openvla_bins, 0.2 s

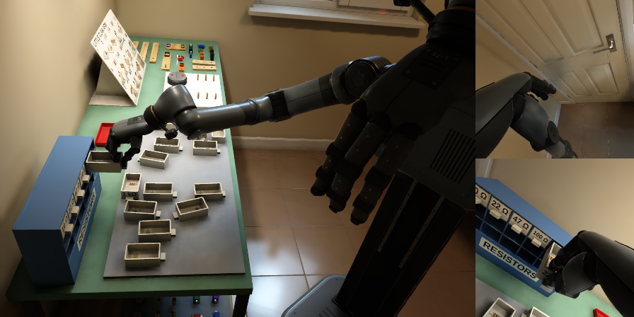R -308 2 975, -32 79 52, -94 -20 -28, 0, tips 16 40 122, 24 53 125, 6 53 124, -13 42 57. L 134 12 391, -10 79 61, 75 -34 57, 96, tips 17 13 122, 29 -106 123, 6 -107 125, -18 -107 121. Camera 812, 11 -79 -61

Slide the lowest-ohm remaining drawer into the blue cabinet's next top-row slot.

122 128 127 128 128 128 0 129 128 129 128 127 128 128 128 128 128 129 127 128 128 128 128 128 128 255 128 128 128 128 128 128 128 128 128 128 128 128
